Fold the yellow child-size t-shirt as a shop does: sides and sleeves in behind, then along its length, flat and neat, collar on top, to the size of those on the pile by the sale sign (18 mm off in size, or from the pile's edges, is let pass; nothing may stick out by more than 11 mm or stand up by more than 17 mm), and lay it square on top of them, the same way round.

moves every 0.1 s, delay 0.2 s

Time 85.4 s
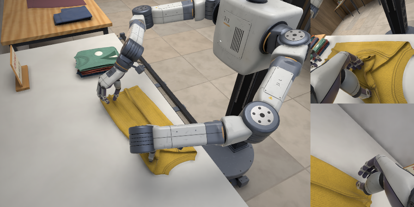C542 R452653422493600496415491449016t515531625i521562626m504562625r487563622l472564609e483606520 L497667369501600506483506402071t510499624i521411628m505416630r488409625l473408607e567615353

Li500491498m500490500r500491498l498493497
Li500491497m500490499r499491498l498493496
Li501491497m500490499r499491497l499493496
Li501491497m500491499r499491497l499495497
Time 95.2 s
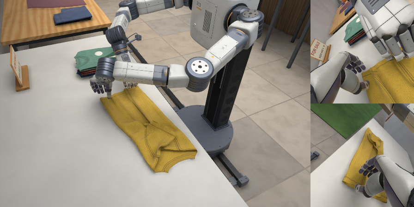C542 R471659458502600496549496413031t515524625i521569626m504570625r487571622l472572609e463611561 L444659438499600503551504414032t515476624i521430626m504430625r488429621l472428609e535613408

L500500501
hold
R500501500 L500500500
R500503500 L500503499
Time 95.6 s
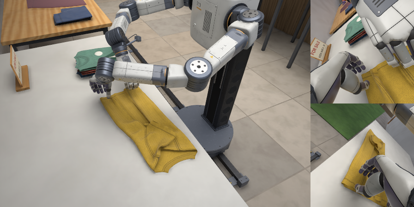C542 R472659457502600496552496414031t515524625i521569626m504570625r487571622l472572609e463612559 L443659440498600503552504414032t515476624i521430626m504430625r488429621l472428609e534614409

R501506500501500500500 L501506499
R501510499 L501510499
R502512498 L501512498
R502514498 L501513497
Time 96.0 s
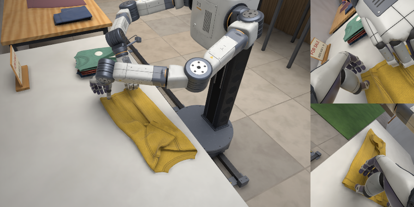C542 R472661457502600497552497414031t515524625i521569626m504570625r487571622l472572609e463613558 L443661439498600503551504414032t515476624i521430626m504430625r488429621l472428609e534614409

R502513498 L501513497
R501511499501500501500 L501511498
R501508499 L501508499
hold
